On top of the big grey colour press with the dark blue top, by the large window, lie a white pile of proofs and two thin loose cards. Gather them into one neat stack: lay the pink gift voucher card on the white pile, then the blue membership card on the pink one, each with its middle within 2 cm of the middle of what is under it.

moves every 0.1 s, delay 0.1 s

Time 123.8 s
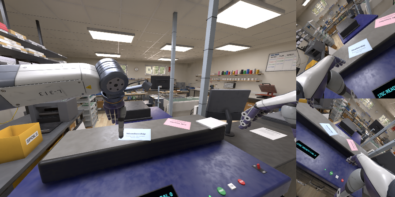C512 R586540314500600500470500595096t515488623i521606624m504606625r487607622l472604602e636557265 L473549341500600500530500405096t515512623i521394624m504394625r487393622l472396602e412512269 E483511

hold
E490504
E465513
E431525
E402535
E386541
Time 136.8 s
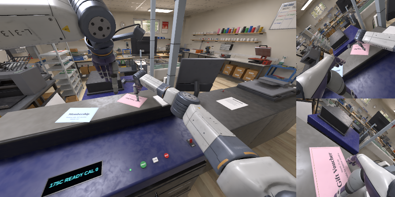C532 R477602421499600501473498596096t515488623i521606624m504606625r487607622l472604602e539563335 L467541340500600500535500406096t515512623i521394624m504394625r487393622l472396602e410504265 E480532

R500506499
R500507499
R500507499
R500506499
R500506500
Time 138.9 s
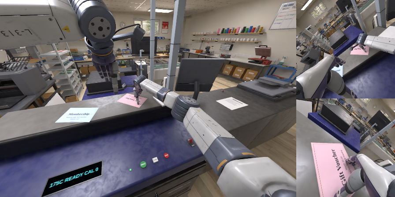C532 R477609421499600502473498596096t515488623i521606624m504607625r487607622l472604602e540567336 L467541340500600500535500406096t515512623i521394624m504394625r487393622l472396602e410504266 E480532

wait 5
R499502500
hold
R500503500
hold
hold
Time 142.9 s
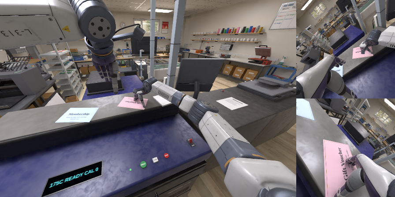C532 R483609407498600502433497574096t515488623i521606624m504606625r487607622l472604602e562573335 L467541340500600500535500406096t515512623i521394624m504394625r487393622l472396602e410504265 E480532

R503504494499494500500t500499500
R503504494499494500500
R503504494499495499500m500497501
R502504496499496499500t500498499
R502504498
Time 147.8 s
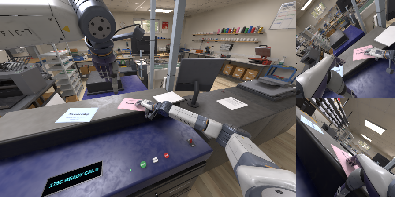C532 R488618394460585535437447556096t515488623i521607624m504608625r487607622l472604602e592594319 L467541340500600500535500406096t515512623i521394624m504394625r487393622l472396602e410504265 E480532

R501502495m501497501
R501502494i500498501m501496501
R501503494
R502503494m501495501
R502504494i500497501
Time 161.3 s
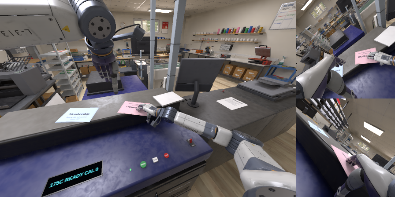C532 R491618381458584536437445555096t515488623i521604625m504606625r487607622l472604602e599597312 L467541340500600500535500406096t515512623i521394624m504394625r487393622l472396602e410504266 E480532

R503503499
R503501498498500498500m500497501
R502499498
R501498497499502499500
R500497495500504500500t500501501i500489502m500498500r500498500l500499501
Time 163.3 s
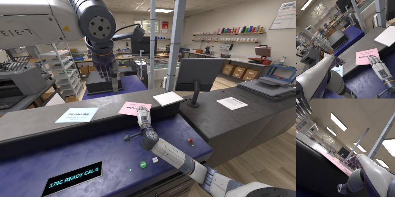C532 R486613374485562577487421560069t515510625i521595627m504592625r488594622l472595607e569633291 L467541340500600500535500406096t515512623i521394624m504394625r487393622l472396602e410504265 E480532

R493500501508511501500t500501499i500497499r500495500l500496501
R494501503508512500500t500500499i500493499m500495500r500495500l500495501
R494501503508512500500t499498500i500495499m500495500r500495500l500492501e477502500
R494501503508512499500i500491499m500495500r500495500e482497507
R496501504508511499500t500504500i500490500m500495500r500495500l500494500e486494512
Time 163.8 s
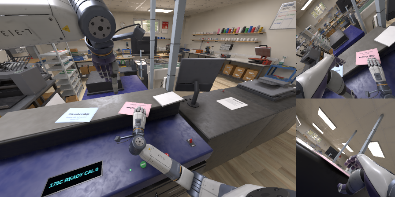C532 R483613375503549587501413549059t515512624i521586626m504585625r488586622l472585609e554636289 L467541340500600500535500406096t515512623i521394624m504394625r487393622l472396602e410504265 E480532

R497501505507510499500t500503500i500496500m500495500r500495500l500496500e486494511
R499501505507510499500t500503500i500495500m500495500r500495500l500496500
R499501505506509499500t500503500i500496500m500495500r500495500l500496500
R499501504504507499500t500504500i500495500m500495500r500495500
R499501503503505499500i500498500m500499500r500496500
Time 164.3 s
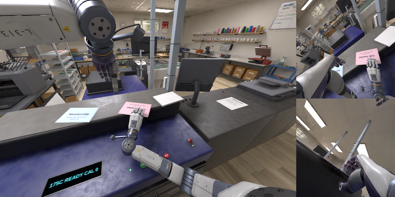C532 R482613377520537591507407536045t515516625i521576625m505577625r488578622l472578609e547634292 L467541340500600500535500406096t515512623i521394624m504394625r487393622l472396602e410504265 E480532

R499500501502503499500t501513498i500493499m500496499
Rt500503500i500497500m500499500
Rt500499500i500501500
Ri500503500
hold
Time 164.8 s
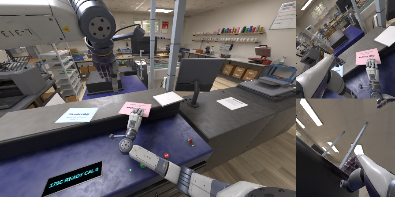C532 R482613378523535591507406534035t515523624i521572625m505574625r488575622l472577609e545634293 L467541340500600500535500406096t515512623i521394624m504394625r487393622l472396602e410504265 E480532

Rt500499500r500497500l500497500
R499500499t500505499i500497500m500499500
R499499497501501500500t500505500i500496500m499495500r500496500l500496500
R499498496502501501500r500496500l500496500
R498498497t500503500i500496500m500495500r500495500l500495500
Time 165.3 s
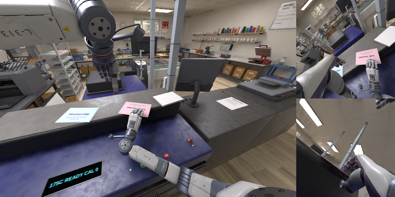C532 R482612377524534591508406533031t515524624i521571625m504570625r488571622l472573609e545634292 L467541340500600500535500406096t515512623i521394624m504394625r487393622l472396602e410504265 E480532

R498499497501501501500t500503500i500496500m500495500r500496500l500495500
R498499497t500503500i500496500
R499499498501501500500i501500500m500499500
Rt500507498i500497499m500498499
Rt500502500i500499500m500499500
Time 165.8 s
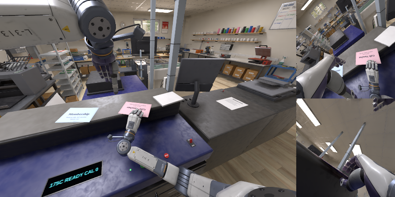C532 R481612376525532591509405531024t515527624i521567625m504566625r488567622l472568609e544634292 L467541340500600500535500406096t515512623i521394624m504394625r487393622l472396602e410504265 E480532

Rt500505499i500497500m500497500r500494500l500495500
Rt500501501i500498501m500496500r500495500
Rt500502501i500497501m500495500r500495500l500495500
Rt500501501i500496500m500495500r500495500l500495500
Rt500503500i500494500m500495500r500495500l500495500
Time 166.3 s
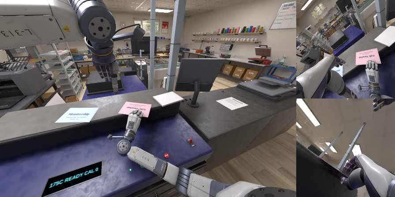C532 R481612376525532591509405531015t515532624i521563626m504561625r488561622l472563609e543634292 L467541340500600500535500406096t515512623i521394624m504394625r487393622l472396602e410504265 E480532

Rt500505500i500494500m500495500r500495500l500495500
Ri500495500m500495500r500495500l500495500
Rt500504500i500494500m500495500r500495500l500495500
Rt500505500i500494500m500495500r500495500l501495500
Rt500505500i500494500m500496500
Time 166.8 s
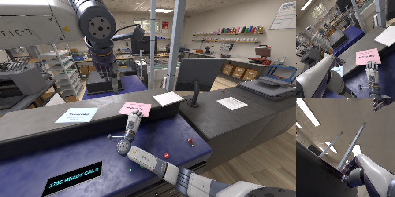C532 R481612376525532591509405531001t515537625i521554626m504553626r488553622l472554609e543634292 L467541340500600500535500406096t515512623i521394624m504394625r487393622l472396602e410504265 E480532

Rt500501499i500498499m500499499r500495500l500496500
Rt500507497i500496498m500498498l500496500
Rt501512495i499494497m500497498r500497499
Rt501517494i499495497r500498499
Ri500496497
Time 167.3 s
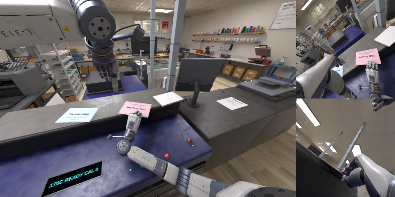C532 R481612376525532591509405531000t515537624i521550625m504551624r487549622l472549609e543634292 L467541340500600500535500406096t515512623i521394624m504394625r487393622l472396602e410504265 E480532

Rt502517494i500495497m501497499
R500501500i500494497
hold
Rt501515495i499492497m500496498r501497499
hold
hold
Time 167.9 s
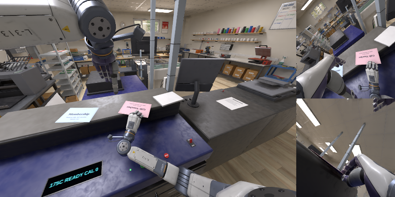C532 R481612376525532591509405531000t515539624i521552626m504552625r488550622l472549609e543634292 L467541340500600500535500406096t515512623i521394624m504394625r487393622l472396602e410504265 E480532

R500499500
R500497500
R500495501
R500493501
R500492500
R501491500
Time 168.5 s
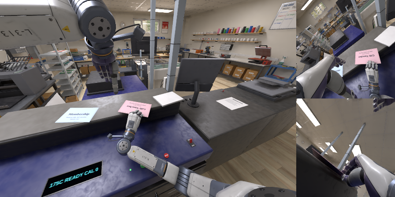C532 R482610376525532591509405531000t515539624i521552626m504551625r488549622l472549609e543634293 L467541340500600500535500406096t515512623i521394624m504394625r487393622l472396602e410504265 E480532

R500490500
R500490500
R499489500
R499490500
R499490500
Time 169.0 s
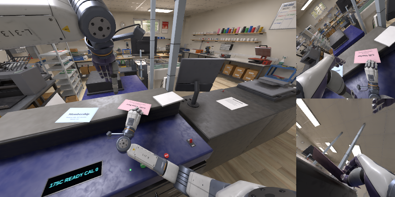C532 R481604376525532591509405531000t516540624i521552626m504551625r488549622l472549609e542633294 L467541340500600500535500406096t515512623i521394624m504394625r487393622l472396602e410504265 E480532

R499492500
R500493500
R500495500
hold
hold
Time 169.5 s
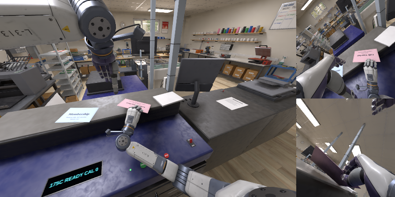C532 R481601376525532591509405531000t516540624i521552626m504551625r488549622l472549609e542632294 L467541340500600500535500406096t515512623i521394624m504394625r487393622l472396602e410504265 E480532

R500500500
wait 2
R501498500
R502496500501499499500
R504493501502498497500
R506490503503498496500
R509487503504497496500
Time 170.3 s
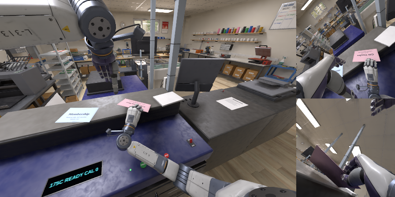C532 R482599376524531592506405530000t516540624i521553626m504551625r488549622l472549609e543632295 L467541340500600500535500406096t515512623i521394624m504394625r487393622l472396602e410504265 E480532

R512485503505496496500
R515488504504495496500t501512496m500495498r500497498
R517492505503495496500e529496507
R519495506503495497500
R520496507502494498500
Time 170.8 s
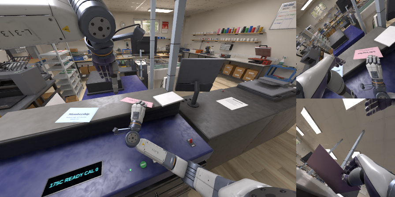C532 R488593378520523595497403524000t516540624i521553626m504550625r487548621l472549609e554631298 L467541340500600500535500406096t515512623i521394624m504394625r487393622l472396602e410504265 E480532

R522498508502494498500
R524499509502494498500
R526500510501494499500
R526499510501494499500
R527498510501494499500e536486500
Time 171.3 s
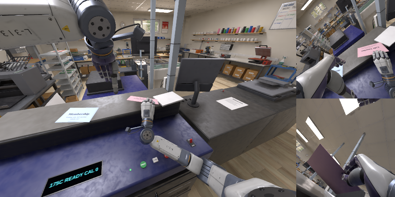C532 R500592383510519598492402520000t516540624i521553626m503550625r487548621l472549609e571628299 L467541340500600500535500406096t515512623i521394624m504394625r487393622l472396602e410504265 E480532

R528498510501494499500t500512495r501499500e537484500
R528498511501494500500
R528498512501493500500
R528499512500493499500
R528501511500494499500
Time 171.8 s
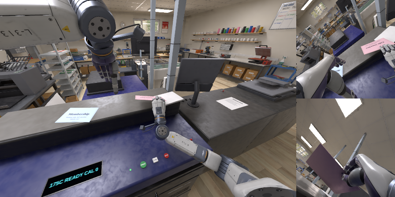C532 R513590389499517598489402517000t516540624i521553626m503550625r488548622l472549609e590620298 L467541340500600500535500406096t515512623i521394624m504394625r487393622l472396602e410504265 E480532

R527501511500494500500
R527501511500494500500e527480496
R526500511500495500500e525479497
R525501511500495500500
R525502512500494500500
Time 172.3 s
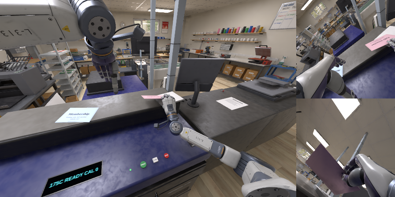C532 R527591395488518598486402516000t516540624i521553626m503550625r488548622l472549609e604610296 L467541340500600500535500406096t515512623i521394624m504394625r487393622l472396602e410504265 E480532

R526503511500494500500
R526502510500495500500
R526502509500495500500
R525503510500495500500
R524504511500495500500
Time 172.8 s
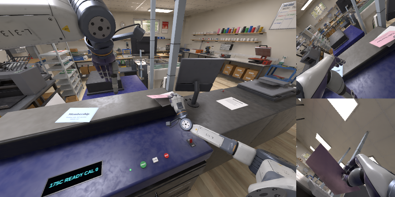C532 R541592401477518596484402514000t516540624i521553626m503550625r488548622l472549609e615600293 L467541340500600500535500406096t515512623i521394624m504394625r487393622l472396602e410504265 E480532

R524504512500495500500
R525504511500494500500
R524504509500495500500
R523503507500496500500
R519503506500496500500t499511496i499491497m501495497
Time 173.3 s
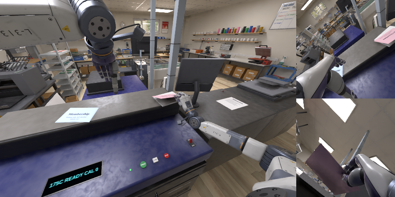C532 R553594406469518593483402513000t516540624i521553626m503550625r488548622l472549609e619593292 L467541340500600500535500406096t515512623i521394624m504394625r487393622l472396602e410504265 E480532

R516503505500497501500
R510503504500498501500
R506502504
R503501502
hold
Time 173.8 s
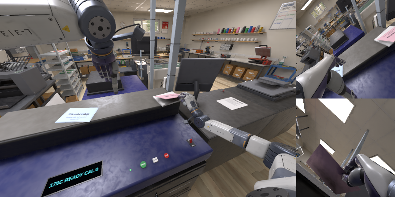C532 R559596408465517592483402512000t515540624i521553626m504550624r488548622l472549609e619591293 L467541340500600500535500406096t515512623i521394624m504394625r487393622l472396602e410504265 E480532

hold
hold
R499501500
R499502500500499500500
R499503500
R499504501499500499500
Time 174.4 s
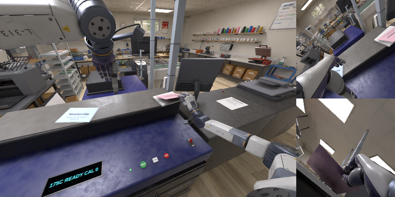C532 R560596408464517592483402512000t515540624i521553626m504550624r488548622l472549609e619591293 L467541340500600500535500406096t515512623i521394624m504394625r487393622l472396602e410504265 E480532

R499507501
R500509500
R500510500499499500500
R500511500498499499500
R500510500
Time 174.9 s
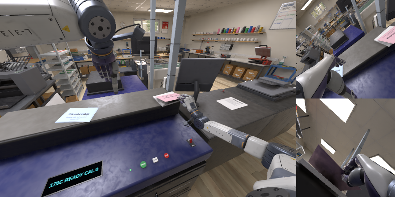C532 R559600409464519591482403513000t515540624i521552626m504550624r488548622l472549609e619592293 L467541340500600500535500406096t515512623i521394624m504394625r487393622l472396602e410504265 E480532

R500510500498500500500
R500510500498500500500
R499510499498500499500
R499509499
R500508500
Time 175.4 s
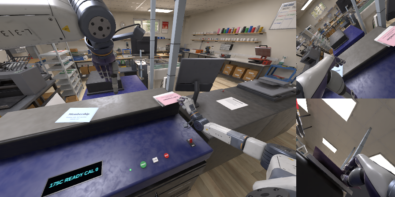C532 R559605408464522591480403516000t515539624i521552626m504550624r488548622l472549609e618593293 L467541340500600500535500406096t515512623i521394624m504394625r487393622l472396602e410504265 E480532

R501508501499500500500
R500506501
R500504501499500500500
hold
R500502501
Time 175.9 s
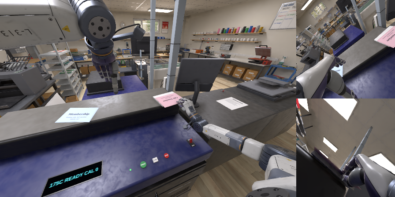C532 R559609409464523590480403517000t515539624i521552626m504550624r488548622l472549609e617594294 L467541340500600500535500406096t515512623i521394624m504394625r487393622l472396602e410504265 E480532

hold
hold
hold
Rt500507498i500496499m500498499r499500500
Rt499500500i500499500m500499500r500500501
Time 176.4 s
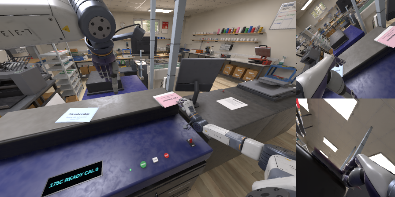C532 R559609409464523590480403517000t515539624i521552626m504550624r488548622l472549609e617595294 L467541340500600500535500406096t515512623i521394624m504394625r487393622l472396602e410504265 E480532

Rt500498500i500502500m500502500r500502500l500502500
Rt500496500i500505500m500504500r500505500l500505500
Rt500490500i500513499m500508499r500516499l500511500
R500500500t500487500i500517499m500515500r500515500l499515500
Rt500492500i500513499m500514501r501510500l500511500
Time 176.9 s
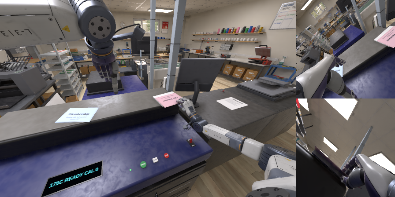C532 R559609409464524590480404518011t515532625i521560626m504556624r488558621l472556609e617595294 L467541340500600500535500406096t515512623i521394624m504394625r487393622l472396602e410504265 E480532

Ri500505500m500509501r500507500l499511500
Ri500499500l501506500
hold
hold
R500500499l500501500
R501500496499500500500t500499500m500501500r500501500
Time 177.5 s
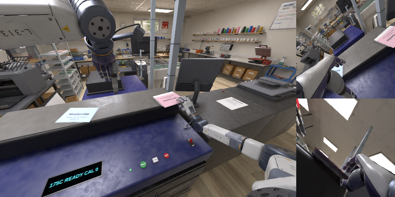C532 R559609409464524590480404517026t515526624i521568625m504567625r488568621l473569609e617594294 L467541340500600500535500406096t515512623i521394624m504394625r487393622l472396602e410504265 E480532

R502500494
R503499492498500500500i500501500m500501500r500502500l500502500
R502499490498500500500t500499500
R502499489497500500500t500498500i500502500m500501500l500502500
R502499488497500500500r500501500
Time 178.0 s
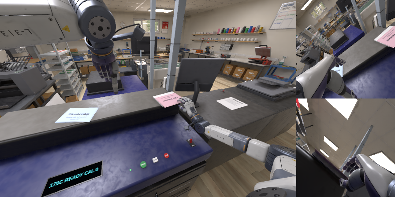C532 R560609405464526590480404520028t515525624i521568625m504568625r488569621l473571609e620592291 L467541340500600500535500406096t515512623i521394624m504394625r487393622l472396602e410504265 E480532

R502499488496500500500m500502500r500501500l500501500
R501500489496500501500
R500500491495500501500
R499501493495500500500
R499502494495500500500
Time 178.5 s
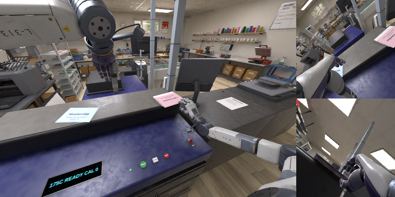C532 R561609399464532588481406527031t515524624i521570625m504570625r488571621l473572609e624586288 L467541340500600500535500406096t515512623i521394624m504394625r487393622l472396602e410504265 E480532

R498504494494500500500
R498506495494500500500
R498507496494500500500
R498508497494500501500
R498507498495499500500
